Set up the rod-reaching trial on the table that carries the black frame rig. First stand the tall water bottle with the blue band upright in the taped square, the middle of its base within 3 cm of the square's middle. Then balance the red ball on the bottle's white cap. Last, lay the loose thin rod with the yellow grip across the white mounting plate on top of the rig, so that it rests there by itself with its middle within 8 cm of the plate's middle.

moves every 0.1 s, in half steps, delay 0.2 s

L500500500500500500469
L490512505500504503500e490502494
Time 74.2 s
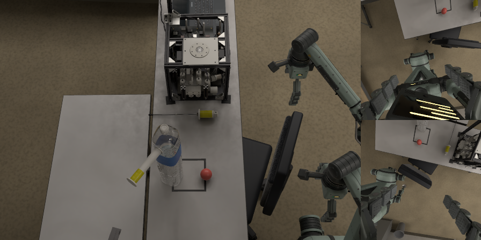C561 R573812457500600500500500600116e625792403 L585813361500600500501500600116e624792298

L477528512501508508500e478506486
L459550520500514516500e466510478
L450570528501520520500e464512474
L444578534504522522500e467512477
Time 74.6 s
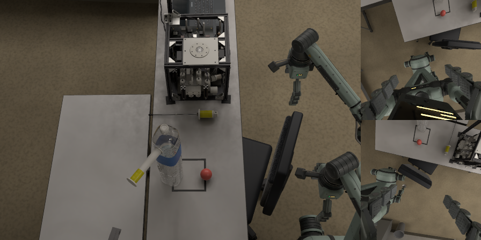C561 R573812457500600500500500600116e625792403 L582817363495600500505500600115e622793296

L443580538505524525500e459516477
L443582538506524524500e444524476
L443584538509524523500e446528477
L443584538509522523500e456524483
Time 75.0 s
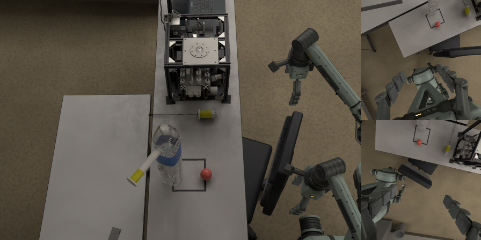C561 R573812457500600500500500600116e625792403 L569835371478598505522500597085e613796292

L446582541509522523500e465518491
L446582544510522522500e469518497
L444582544510522519500e466520502
L445582542510522519500e466522505
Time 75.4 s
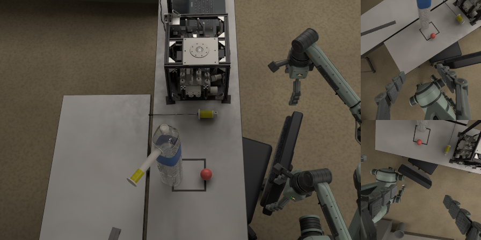C561 R573812457500600500500500600116e625792403 L557853380464592515539500592085e603801289

L448580542511520520500e468522507
L452582540513520519500e467524511
L453584542512520516500e467526517
L453588542512518516500
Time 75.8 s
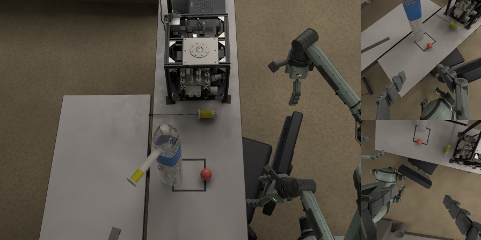C561 R573812457500600500500500600116e625792403 L544874390454583530555500584085e594807291

L451590542511518515500
L451588545511518515500
L454588550512516513500
L457586553511514512500
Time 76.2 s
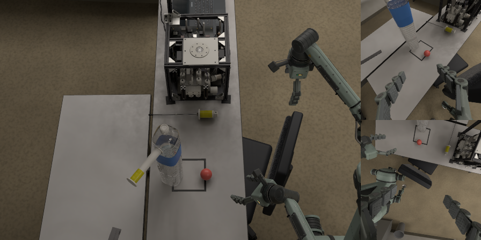C561 R573812457500600500500500600116e625792403 L535891399450576542565500576085e588812296

L458586551511514512500
L460586550512514510500
L460588550512514510500
L457590550512514510500
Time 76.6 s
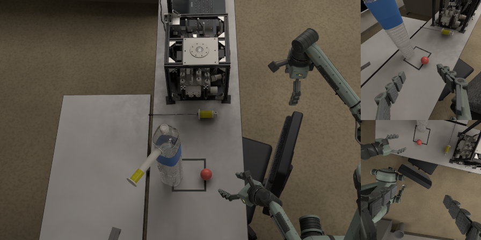C561 R573812457500600500500500600116e625792403 L525912412450567555574500567085e577827308

L457590550512514510500
L461586545511512509500e452634503
L467582541508508507500e465634501
L475570529506504505500e477616502
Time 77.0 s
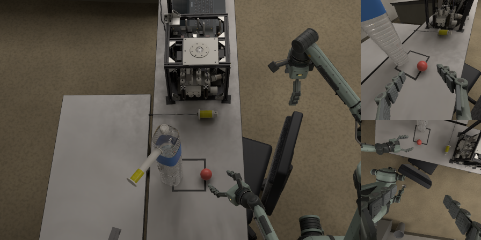C561 R573812457500600500500500600116e625792403 L517929422452559565580500560085e567846311

L481554518e490582502
L489532509502500501500
L495514503
hold
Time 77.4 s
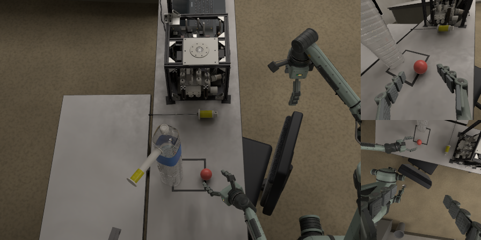C561 R573812457500600500500500600116e625792403 L512943428453556568582500557085e562869313

hold
L497500500500500500487
L491512513e502520513
L482526527e505540528
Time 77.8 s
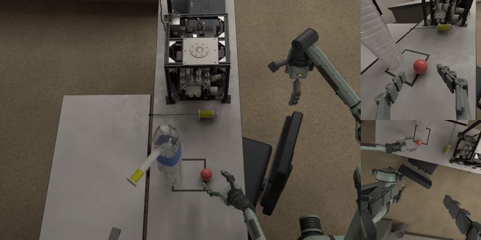C561 R573812457500600500500500600116e625792403 L512944428453556568582500557085e562872313

L477538536e511552539
L473540537e516556546
L477536533e518550540
L482526527e517538536
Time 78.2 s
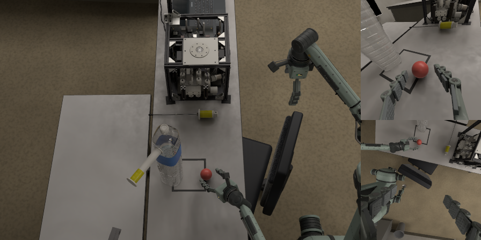C561 R573812457500600500500500600116e625792403 L508950434453556568583500556072e564878319

L488514514
hold
hold
L500500500500498500472
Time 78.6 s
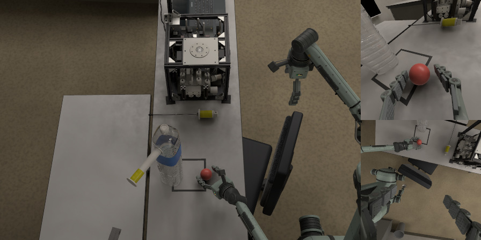C561 R573812457500600500500500600116e625792403 L505955439453556568582500557072e567886327

hold
hold
hold
hold
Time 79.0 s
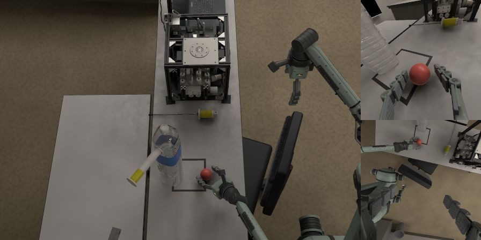C561 R573812457500600500500500600116e625792403 L505955439453556568582500557072e567887326

hold
hold
hold
hold
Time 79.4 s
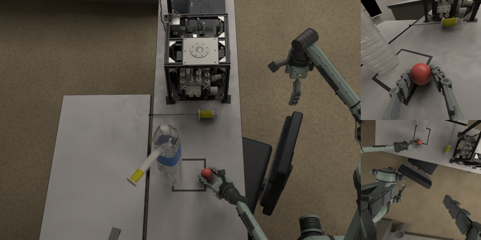C561 R573812457500600500500500600116e625792403 L505955439453556568582500557050e567887326

hold
R476500500499500507460e487502497 L504478495500500500490e493494483
R450502499501500514460e471506494 L506454490e486484467
R425504498501500520460e458514493 L504430480e481466457
R405506497501500527500e460516497 L505414473502498501500e481450449
R398508496499500531500e463514491 L505408464504494501500e482444445
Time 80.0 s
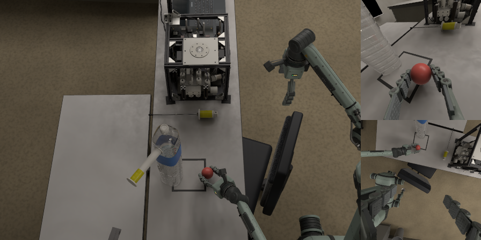C561 R566813457493600500500500600116e622793403 L506948437452556568582500557050e565885323

R399510494500500534460 L504410459504492501500
R399512492501500535468 L502412454503492503500
R399516489501500535500e478510473 L502412454503490503500
R400522487501500535500e476512466 L504410453503490503500
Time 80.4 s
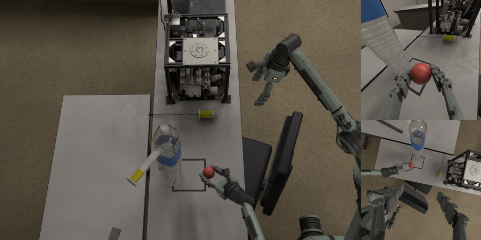C561 R544815456471596500500500600082e613796402 L506928429448554567579500561050e561874311

R400526484501498535500e473516461 L505410451503490503500
R404530480500498537500e479514458 L507410453503490503500
R408536475500498537500e490510457 L505410454504492501500
R411542471500498537500e497508461 L504408456503492503500
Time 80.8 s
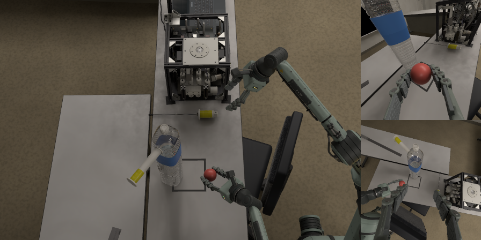C561 R522820453447585500499500600070e607799396 L508908418442550564574500567050e561862299

R414544468500498537500e499506465 L503406457503490503500
R417546465500496537500 L504406456502490501500
R415548464501496535500 L504406453502490501500
R418546469499498531500 L502408452503490503500
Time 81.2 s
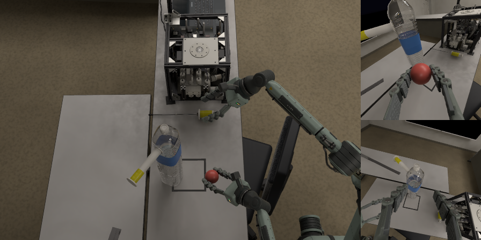C561 R502829447426567498497500600070e605801388 L509887409437548561569500572050e564851289

R426542476499498528500 L502410454503490503500
R444530486500500521500e473520495 L501408456502490501500
R464522493499500513500e474520491 L501404459502492501500
R481510494 L500406455502490501500
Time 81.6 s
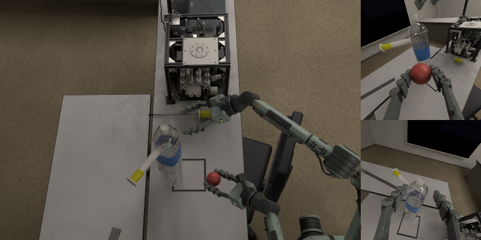C561 R485839441413549496495500600070e601804386 L510867398431545557564500577050e568840281

L501410456502490504500
L503414460502492504500
L503422463502492501500
L501442472502494501500
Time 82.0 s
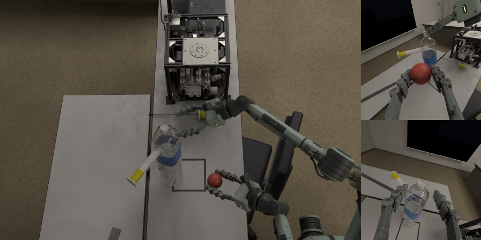C561 R481841440411546496495500600070e597806385 L510847388427543553559500581050e575831275

L500462482500496503500
L499480492
L500494497500498500500
hold
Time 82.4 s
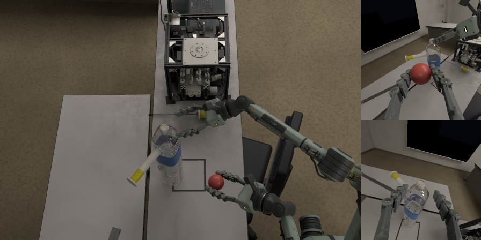C561 R481841440411546496495499600070e598806385 L510835383424542550555500583050e578826272

hold
R482510500500500500482
R462520498
R448528500 L497500500
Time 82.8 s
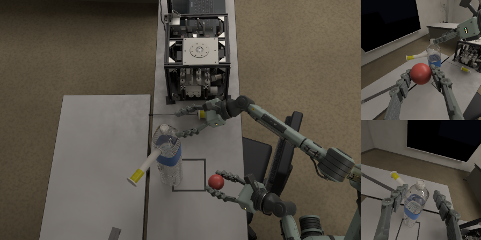C561 R480841440411546496495499600070e596807385 L511835383424542550555500584050e579826272

R446526501
R453522502
R466518500
R482510500
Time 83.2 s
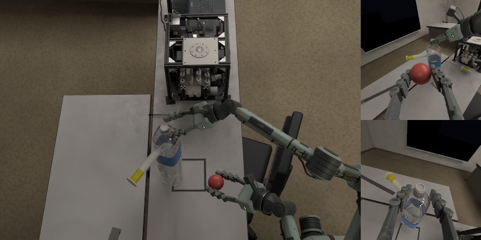C561 R470846440411546496495500600052e590812388 L510835383424542550555500584050e579826272

hold
hold
R501498498499500502460
R498500499500500500460
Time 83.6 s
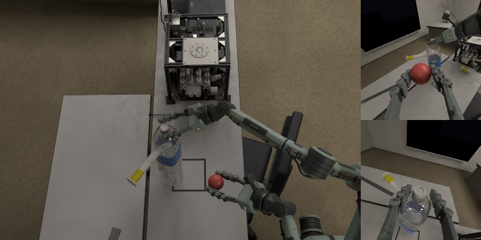C561 R466848440411546496495500600052e587815390 L510835383424542550555500584050e579826272

R500500500500500500460
R500500500500500500460
R500500500500500500460
hold
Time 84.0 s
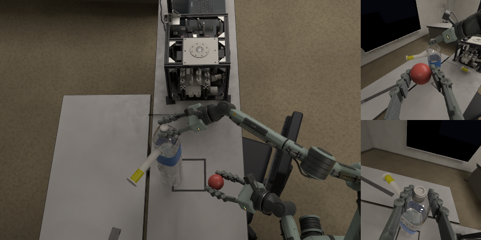C561 R466848440411546496495500600034e587814390 L510835383424542550555500584050e579826272

hold
hold
hold
hold
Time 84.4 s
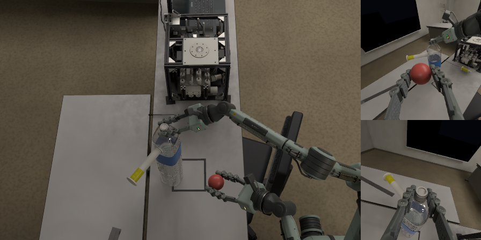C561 R466848440411546496495500600030e587814390 L510835383424542550555500584050e579826272

R506484502
R516468503502502501500
R538460502
R564458503502504501500e545464478
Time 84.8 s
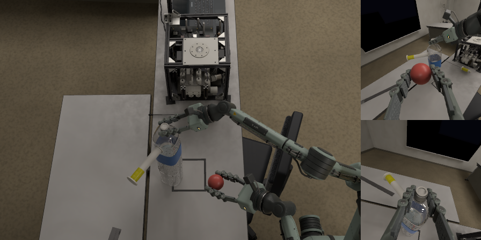C561 R467848440411546496495500600030e587814390 L510835383424542550555500584050e579826272

R578466502
R572484502500502500500
R551502502
R531508501499502502500
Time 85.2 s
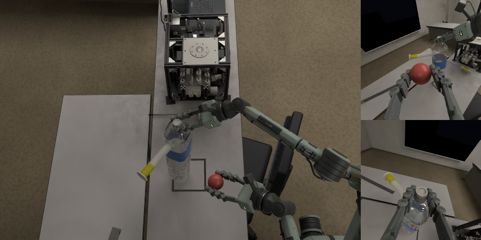C561 R480843441411546499498499600030e595808385 L510835383424542550555500584050e579826272

R516508500
R507510498
R504508498
R503504500
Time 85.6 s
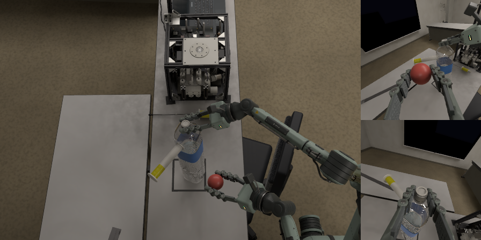C561 R485847442411546499499500600030e599806383 L510835383424542550555500584050e579826272

R503502500
hold
hold
R508502499
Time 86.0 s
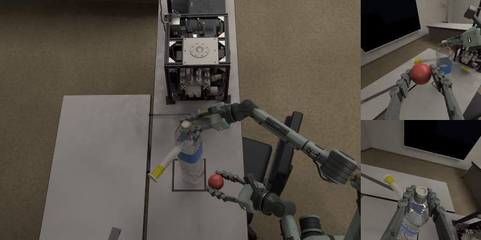C561 R485848442411545499499500600030e599806383 L510835383424542550555500584050e579826272

R514502499
R516502500
R510508501501500498528
R506508500
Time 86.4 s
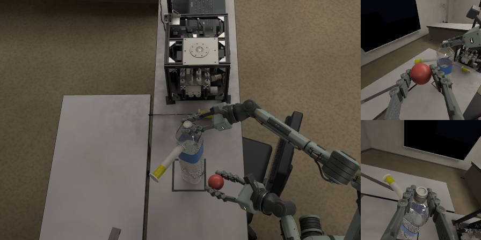C561 R487848442411545499499500600030e600805382 L510835383424542550555500584050e579826272

hold
hold
R499502502
hold
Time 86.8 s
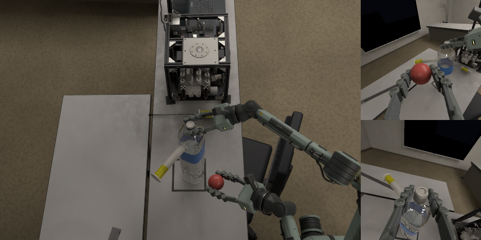C561 R488849442411545500499499600044e601805382 L510835383424542550555500584050e579826272

hold
hold
R523488498500500500527 L493500520503504503500
R548474499 L486498544503506505500
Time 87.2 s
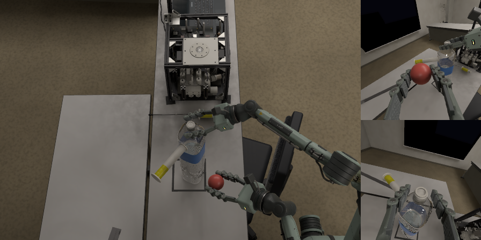C561 R488849442411545500499499600058e601805382 L510835383424542550555500584050e579826272

R567464508498498499500e548474497 L481496568506508508500
R572468520498492496510e548470515 L476494583506512511500
R555486553501482493500e508484555 L471496591508514512500
R530510584502472489500e457508587 L471494594511514512500
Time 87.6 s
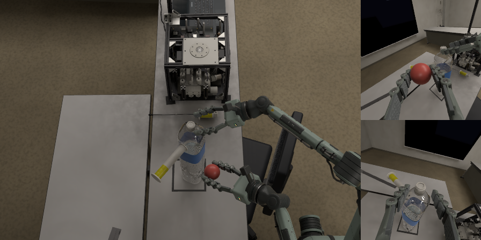C561 R500843443411546498498499600065e607802380 L507834394425538555559500581050e576827278

R511538597501472487500e434524601 L469498597511514512500
R503558595501480487500 L470498596511512512500
R502572584502490489500 L471496591512512513500
R504582575502498491500 L472492590512514513500
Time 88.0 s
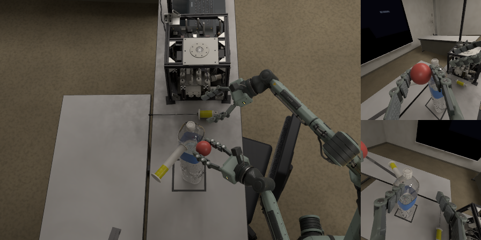C561 R506847460417553483480500598085e602802396 L500833415429528564567500574050e572832294

R506588569502504491500 L470488583512512513500
R506590566502508491500 L471486573514510512500
R507590565502510494500 L477490557512508510500
R509590563502510494500 L482502540509506508500
